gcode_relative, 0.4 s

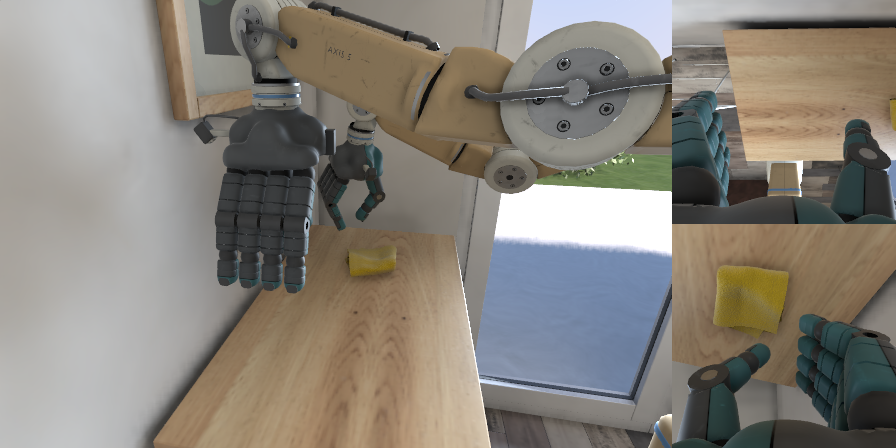R 659 -413 1092, 14 -12 -98, 90 42 8, 35, tips 0 -32 181, 43 29 184, 14 29 184, -14 29 184, -43 29 184. L 681 -8 1196, 0 0 -100, 0 -100 0, 156, tips 0 97 180, 43 -93 183, 14 -93 183, -14 -93 183, -43 -93 183. Camera 506 472 1423, 19 -91 -38, -98 -20 0

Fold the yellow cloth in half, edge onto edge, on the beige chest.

T1 G91 G1 X-2.6 Y-6.1 Z3.8 A3.0 B0.1 C-6.3 S35.5
